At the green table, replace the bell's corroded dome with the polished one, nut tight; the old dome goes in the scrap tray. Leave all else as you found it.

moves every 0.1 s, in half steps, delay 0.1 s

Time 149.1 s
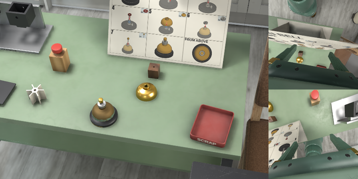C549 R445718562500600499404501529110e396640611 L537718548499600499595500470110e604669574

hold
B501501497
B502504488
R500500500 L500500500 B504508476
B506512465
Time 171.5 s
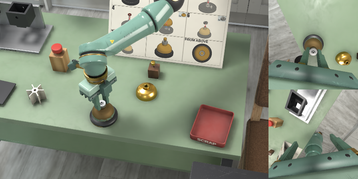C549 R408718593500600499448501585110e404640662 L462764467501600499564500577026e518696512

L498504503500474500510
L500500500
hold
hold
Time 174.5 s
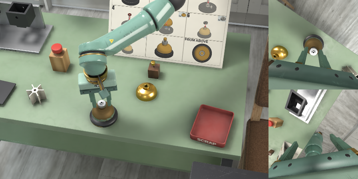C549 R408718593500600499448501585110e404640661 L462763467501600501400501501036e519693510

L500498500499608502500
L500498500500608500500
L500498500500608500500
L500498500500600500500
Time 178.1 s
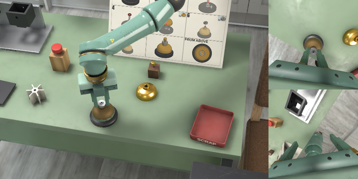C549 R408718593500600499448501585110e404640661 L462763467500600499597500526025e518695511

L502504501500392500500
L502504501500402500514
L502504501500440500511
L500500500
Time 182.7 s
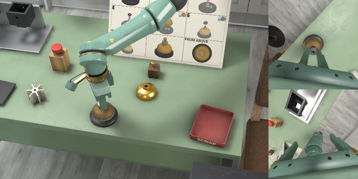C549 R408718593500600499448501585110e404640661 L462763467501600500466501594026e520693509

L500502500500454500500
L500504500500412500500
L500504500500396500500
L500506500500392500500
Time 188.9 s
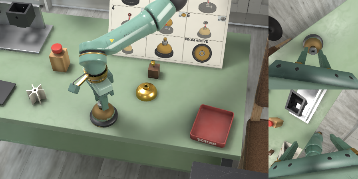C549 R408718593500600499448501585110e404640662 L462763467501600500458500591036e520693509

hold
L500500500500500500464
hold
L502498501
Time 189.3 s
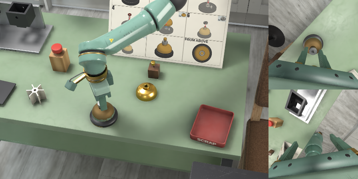C549 R408718593500600499448501585110e404640662 L462763467501600500467500594034e519692509

hold
L501498503499492502500
L501500503499454502500
L500502500500412500500
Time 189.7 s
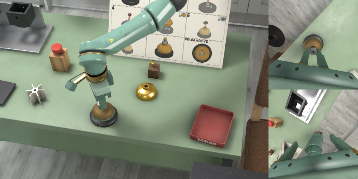C549 R408718593500600499448501585110e404640661 L462763467501600500464501593025e520693509

L500502500500392500500
L500504500500388500500
L500504500500390500500
L500504500500392500500
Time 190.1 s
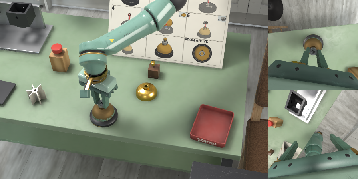C549 R408718593500600499448501585110e404640662 L462763467501600501410500545025e519693509

L500504500500390500500
L502504501500388500500
L501504503500390500500
L501504503500390500500e500498500
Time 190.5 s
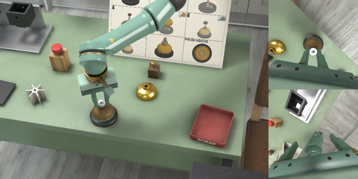C549 R408718593500600499448501585110e404640662 L462763467500600501407500464025e519694510

L501504503500390500500
L501504503500390500500
L501504503500390500500
L501504503500388500500
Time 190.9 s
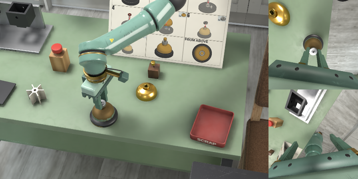C549 R408718593500600499448501585110e404640661 L462763467499600500464500407025e519694510

L501504503500390500500
L501504503500390500500
L501504503500390500500
L501502503500390500500
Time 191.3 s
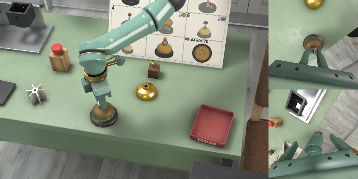C549 R408718593500600499448501585110e404640661 L462763467499600500546500411025e519694510

L501502503500388500500
L501502503500390500500
L501504503500390500500
L501504503500390500500e503500499
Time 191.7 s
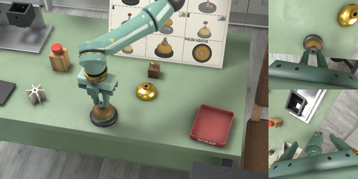C549 R408718593500600499448501585110e404640661 L462763467500600499597500474025e518695511

L501504503500390500500
L501504503500390500500
L501504503500392500500
L501502503500402500514
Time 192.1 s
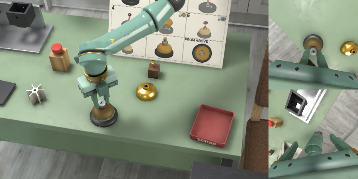C549 R408718593500600499448501585110e404640662 L462763467500600499589500545025e518695511

L501502503500440500511
L501500503
hold
hold
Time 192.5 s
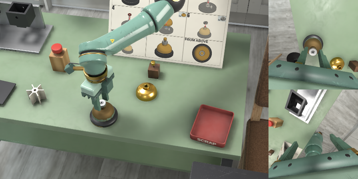C549 R408718593500600499448501585110e404640662 L462763468501600499550500587036e518696512

L500498500500500500500
hold
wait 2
L502500501500546500500
L502500501500592500500
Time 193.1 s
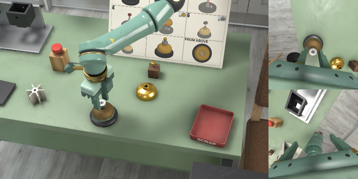C549 R408718593500600499448501585110e404640662 L462762468501600499550500587036e518696512

L501498498500608500500
L500498500500610500500
L499500502500608500500
L499500502500608500500
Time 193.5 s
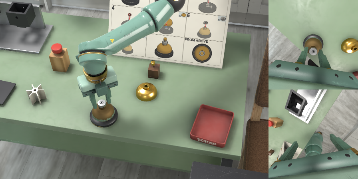C549 R408718593500600499448501585110e404640662 L462762467500600499596500528036e519696511

L500498500500610500500
L501498498500610500500
L500498500500608500500
L499500502500608500500
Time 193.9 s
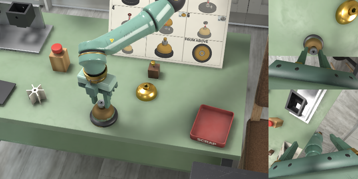C549 R408718593500600499448501585110e404640662 L462763467499600499585500448036e519695511

L499500502500608500500
L502500501500610500500
L503498499500610500500
L503498499500608500500
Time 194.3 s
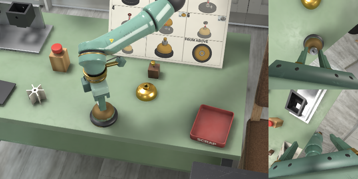C549 R408718593500600499448501585110e404640662 L462763467499600500529500404036e519695510

L503498499500608500500
L503500499500610500500e500492496
L501500498500608500500
L500500500500608500500
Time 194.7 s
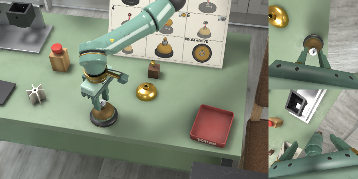C549 R408718593500600499448501585110e404640662 L462763467500600501440501420036e519694510

L501500503500608500500
L502500501500610500500
L503500499499610502500
L500498500499610502500
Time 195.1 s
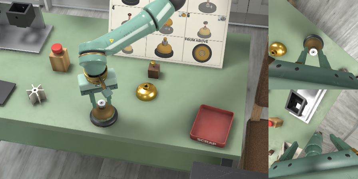C549 R408718593500600499448501585110e404640661 L462763467501600501400501490036e519693510

L500498500500608500500
L500498500500608500500
L502498501500610500500
L502498501500602500500
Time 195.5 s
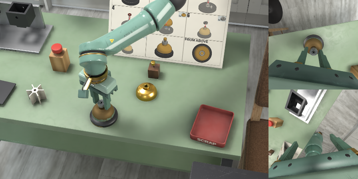C549 R408718593500600499448501585110e404640661 L462763467501600500426500567036e519693509

L502498501500564500500
hold
L500500500
L500500500500500500486
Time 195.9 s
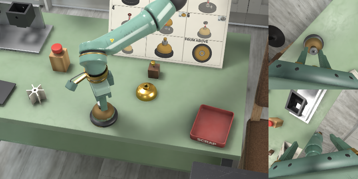C549 R408718593500600499448501585110e404640661 L462763467501600500467501594036e520693509

hold
hold
hold
L501498498500492500495
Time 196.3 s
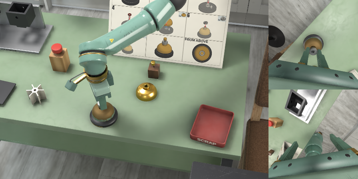C549 R408718593500600499448501585110e404640662 L462763467501600500467500594026e519693509

L501500498500452500500
L501502498500412500500
L501502498500394500500
L501502498500390500500e502498497
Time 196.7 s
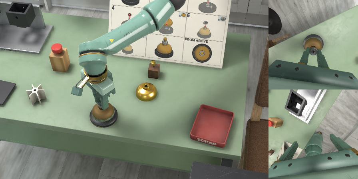C549 R408718593500600499448501585110e404640662 L462763467501600501429500571026e519693510

L501502498500390500500
L501500498500388500500
L501500498498388499500
L501502498498388499500
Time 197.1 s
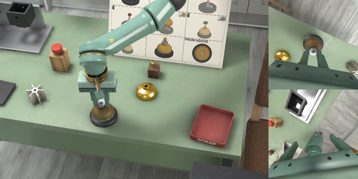C549 R408718593500600499448501585110e404640662 L462763467500600501400500495026e519693509

L501502498500388500500
L501502498500388500500
L501502498498390499500
L501502498498390499500
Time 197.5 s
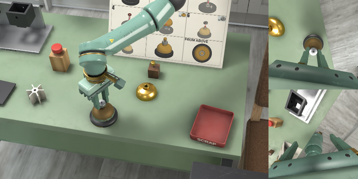C549 R408718593500600499448501585110e404640662 L462763467499600501437500423026e519694510

L501504498500388500500
L501504498500388500500
L501502498500390500500
L501502498500390500500
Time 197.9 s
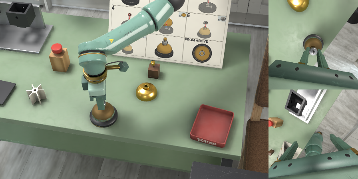C549 R408718593500600499448501585110e404640661 L462763467499600500515500401026e518694510

L501502498500388500500e500498500
L501502498500388500500
L501502498500390500500
L501504498500390500500
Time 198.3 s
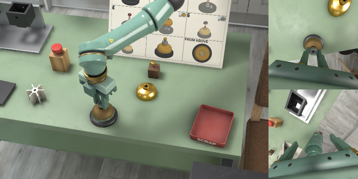C549 R408718593500600499448501585110e404640662 L462763467499600500584500445026e518694511

L501504498500390500500
L502504501500388500500
L502504501500390500500
L502504501500390500500
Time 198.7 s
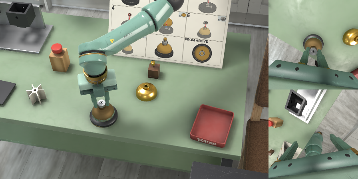C549 R408718593500600499448501585110e404640662 L462763467500600499597500525026e518695511

L502504501498388499500
L500504500500392500500
L500504500500402500500e500500500
L500504500500414500500
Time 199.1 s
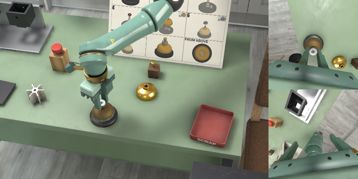C549 R408718593500600499448501585110e404640661 L462763467500600500548500588026e517696512

L500504500500450500500
L500504500500482500500
hold
hold
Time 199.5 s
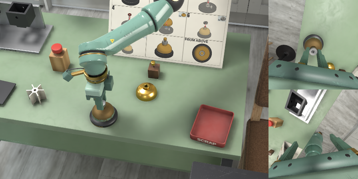C549 R408718593500600499448501585110e404640662 L462763467501600500518500598026e518696512

L502494501
L502486501
L502482501
L502484501
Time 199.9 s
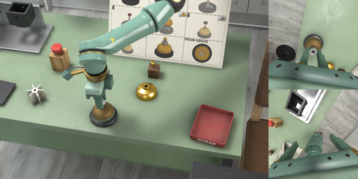C549 R408718593500600499448501585110e404640662 L462761467501600500518500598026e519696512

L499488502
L499492502
hold
hold
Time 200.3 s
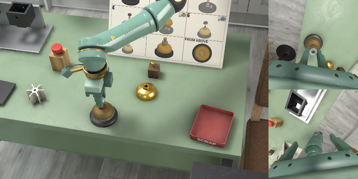C549 R408718593500600499448501585110e404640662 L462759467501600500518500598026e519696511

L507498500500506500500
L514496500500512500500
L524496504500520500500
L533498504500528500500
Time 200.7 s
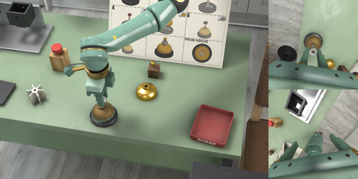C549 R408718593500600499448501585110e404640662 L464758467501600500524500597026e521696511

L537498505500532500500
L538498503500534500500
L536498504500534500500
L537500505501534498500
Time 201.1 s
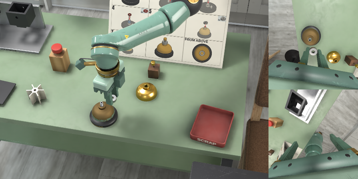C549 R408718593500600499448501585110e404640662 L472758468500600499548501588026e531698509

L539500506501534498500
L537498505502534501500
L536502507502534501500
L534510506500532500500
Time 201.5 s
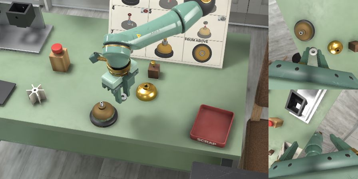C549 R408718593500600499448501585110e404640662 L480758469500600499569501572026e540698509

L528526504500526500500
L521540501501518498500
L511554502500510500500
L504558500
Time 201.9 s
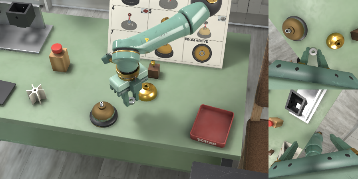C549 R408718593500600499448501585110e404640662 L486765470500600500581500559026e545699509

L502550501
L503536499
L503526499
L503520499500500500516
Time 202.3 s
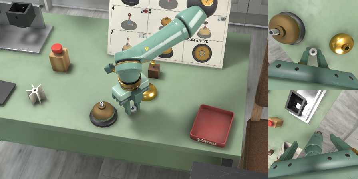C549 R408718593500600499448501585110e404640662 L486776470500600499581500558026e542703512

hold
hold
hold
hold
L500500500
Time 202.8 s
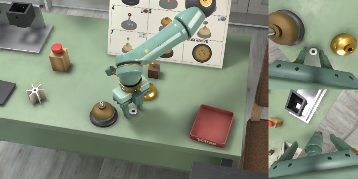C549 R408718593500600499448501585110e404640662 L486778470500600499581500558042e541703513

hold
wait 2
L501482503
L501462503
L498438499
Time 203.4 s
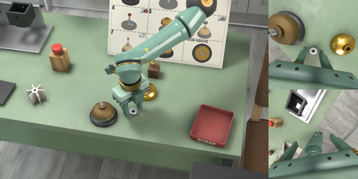C549 R408718593500600499448501585110e404640662 L486775470500600499581501558042e542703512

L489422498
L470422495
L449436494
L429460495
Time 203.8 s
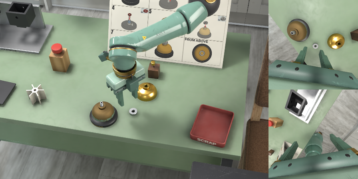C549 R408718593500600499448501585110e404640662 L482759469500600499581501558042e543699509

L419480496
L431492496
L452498497
L471500498
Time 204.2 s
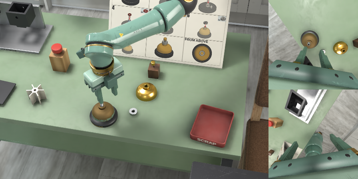C549 R408718593500600499448501585110e404640661 L466756468500600500581500558042e527696509

L481498497
L489496498
L494496498
hold
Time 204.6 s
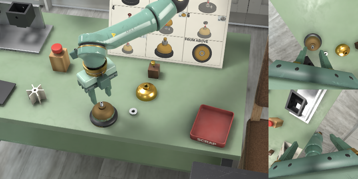C549 R408718593500600499448501585110e404640661 L462755467500600499581500558042e521695510

L500500500
hold
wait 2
L502504501
L502512501
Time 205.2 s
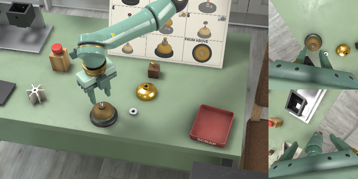C549 R408718593500600499448501585110e404640662 L462755467500600499581500558042e520695510

L499522502
L496528502
L499530502
L502526501
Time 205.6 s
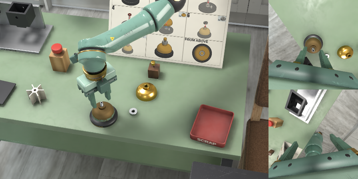C549 R408718593500600499448501585110e404640662 L462761468500600499581500558042e519696511

L503520499
L500512500
hold
L500500500
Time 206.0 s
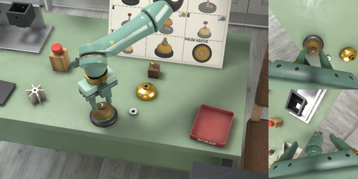C549 R408718593500600499448501585110e404640662 L462765468500600499581500558042e517696512

L502500501500500500477
hold
hold
hold
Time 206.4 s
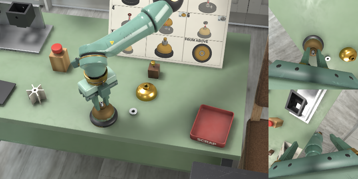C549 R408718593500600499448501585110e404640662 L462765468500600499581500558023e517696512

hold
L500498500500500500495
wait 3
L502490501
L501480503
L502462501
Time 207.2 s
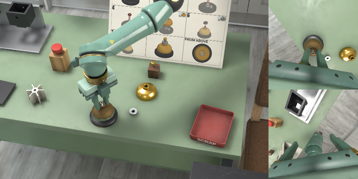C549 R408718593500600499448501585110e404640662 L462764468500600499581500558023e517696512

L501448498
L500450500
L500460500
L501472498
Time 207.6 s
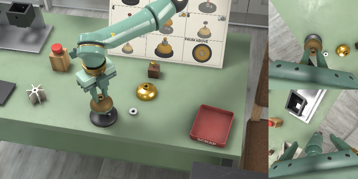C549 R408718593500600499448501585110e404640662 L462754468500600499581500558023e520695510

L502482501
L502490501
L502494501
L501496503
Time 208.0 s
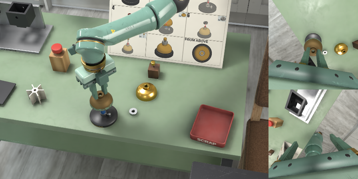C549 R408718593500600499448501585110e404640662 L462751467500600499581500558023e521694509

hold
L502498501
hold
L503498499
L517500496
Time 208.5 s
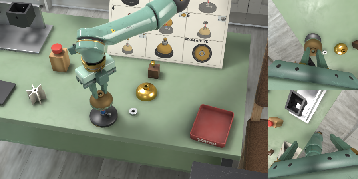C549 R408718593500600499448501585110e404640662 L462751468500600499581500558023e521694509

L539500492
L568500487
L592498483
L603498483
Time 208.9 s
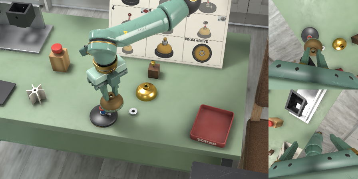C549 R408718593500600499448501585110e404640662 L473751465500600499581501558023e530695508

L605498485
L607498481
L608500477
L607500478
